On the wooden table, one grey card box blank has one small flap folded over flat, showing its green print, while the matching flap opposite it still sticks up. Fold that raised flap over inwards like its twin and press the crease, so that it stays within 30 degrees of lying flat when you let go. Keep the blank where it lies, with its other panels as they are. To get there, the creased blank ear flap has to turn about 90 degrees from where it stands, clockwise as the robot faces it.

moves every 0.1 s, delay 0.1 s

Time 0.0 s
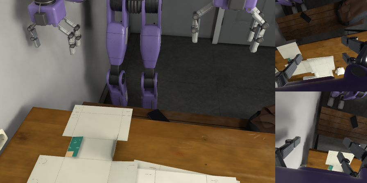C540 R427614445501600497599498484128e469583512 L553583395500600501599500485128e597525467

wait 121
R506497488500500500460 L491501497500500502460
R513494477500499500460 L482502493500499503460
R515493472500499500460 L478503490501499503460
R515494473 L478504490501500504500
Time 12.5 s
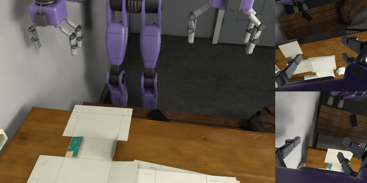C540 R430613438501600497599498485128e470580507 L548584393497600501599503486127e593526464

R514494473500499500460 L478505491500499504460
R514494474499499500460e490494485 L479505491500499504460
R514494474499499500460e489494486 L479504491500499504460
R513494475499499500460 L478503490500499504460
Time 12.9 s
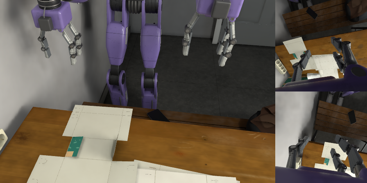C540 R437610426501600498599499486069e467577500 L539586389491600502599509487065e586529460

R514493473499499499460 L478503490500500503460
R513494474500499499460 L478504490500500503460
R513494473500499500477 L477504490500499504478
R513494472 L477504489500499504500
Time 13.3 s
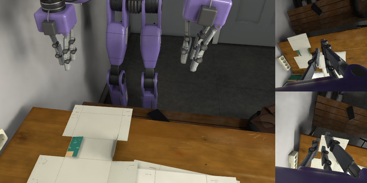C540 R443607414501600498599498487000e466570491 L529588384486599503598514488000e578530456

R513494473 L478504489500499504500
R513494473 L479504490500499504500
R514493473499499499500 L480504490500499504500
R514492473 L479503490500499503500
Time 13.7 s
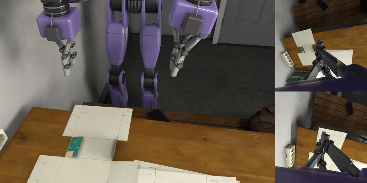C540 R449605402501600498599499488000e464561482 L519589379480598503597521489000e569532453

R514492474499499500500 L478503490500499503500
R512493476 L480504490500499503500
R507496486 L488502494500500502500
R503498496 L496501498500500501500
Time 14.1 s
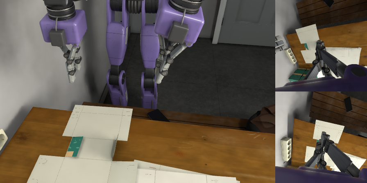C540 R455602391501600498599499489000e462551475 L510591375475597504596525491000e561531450

hold
hold
hold
hold
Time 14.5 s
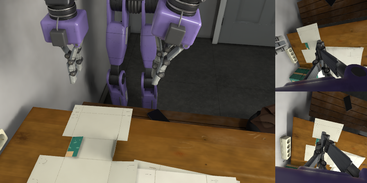C540 R455601391501600497599498489000e463552475 L510591375474597504596526491000e561531450

hold
R500500500
hold
hold
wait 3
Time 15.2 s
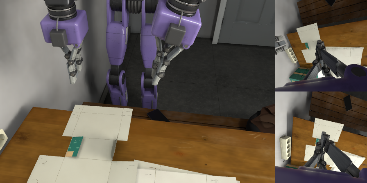C540 R455602391502600497599498489000e463552475 L510591375474597504596526491000e561531450

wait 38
R499506499e499503499 L499505502501500500500
R499516500501500500500e497515497 L499515504e505519498
R499526502502500500500e498532497 L499525504502500500500e509535496
R500530502502500499500e499542497 L501530503e511542494
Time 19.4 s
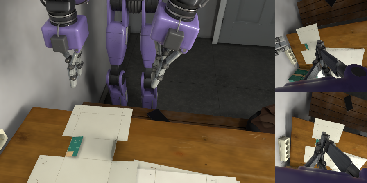C540 R454609392501600500599499489000e462559475 L509598377475597506596526491000e562540450

R501527499e499541497 L501527500500500500500e510541494
R500520498e500537497 L500521499e507536495
R500518500e500535497 L499518500e506532494
R500516499e500533497 L500515499e507530495
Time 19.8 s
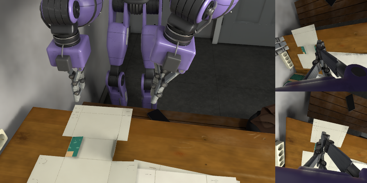C540 R455620392502600500599498489000e461576474 L510609377475597506596526491000e566557447

R500516499e500532497 L500516498e505530495
R500517499499500501500e499532497 L500518499e504531496
R499516498e498530497 L500516499499500500500e504529496
R499514498e497527496 L499514499e503527497
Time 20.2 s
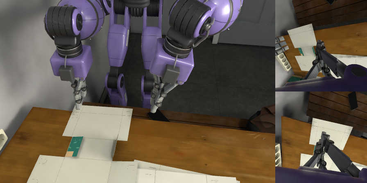C540 R455628391501600499599499489000e461591472 L510617376475597505596526491000e569570446

R500514498e497526496 L499513499e501527497
R500511498499500500500e500525496 L500511499499500500500e501526496
Re503517496 L500505498e501519497
R500499499 L500498499e499507498
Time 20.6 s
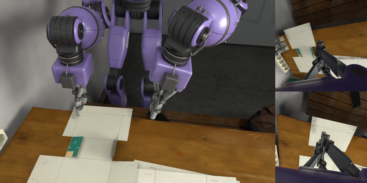C540 R454632391501600498599498489000e461601470 L509621376475597504596525491000e569581444

hold
hold
R500503501
hold
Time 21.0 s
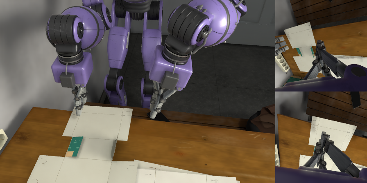C540 R454632390501600498599498489000e461600470 L509620376475597504596525491000e569581444

hold
hold
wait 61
R500501500 L499501499
R500505499 L493508496
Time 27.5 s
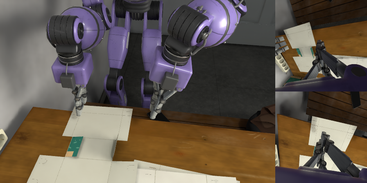C540 R454632391501600498599498489000e461600470 L509621376475597504596525491000e569581444

R500510499 L487515493
R500512499 L484519491
R500512499 L484520489
R500511500 L485520490
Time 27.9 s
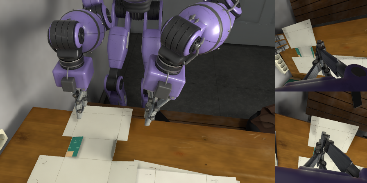C540 R455636390501600498599499489000e461601471 L504627372475597504596526491000e561582442

R500512500 L487519491
R500512499 L486517490
R500512499 L485518490
R501511499499500499500 L485519491
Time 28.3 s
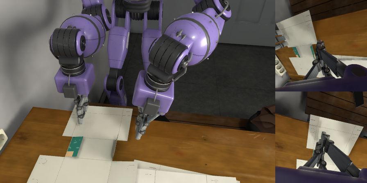C540 R455641390501600498599499489000e461602472 L498636368475597505596526491000e553582440

R501511499 L485519491
R501511498 L485518491
R501511498 L486516490499500501500
R500507499 L492510494
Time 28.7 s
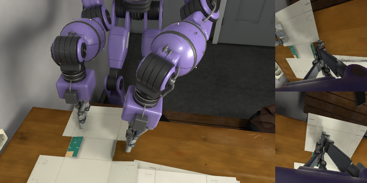C540 R455646389502600497599498489000e460603473 L491644364474597505596526491000e543581438

hold
hold
hold
hold
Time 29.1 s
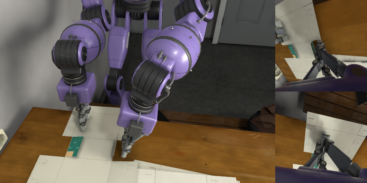C540 R455648389502600497599498489000e460603473 L490646363474596504596526491000e542581438

hold
hold
R500501500
R500503500
R500505500
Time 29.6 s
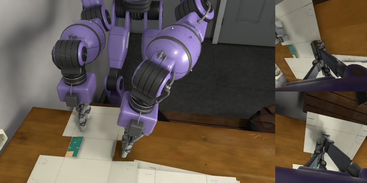C540 R455648389502600497599498489000e460603473 L490646363474596504596526491000e542581438

R500505500
R500506500
hold
hold
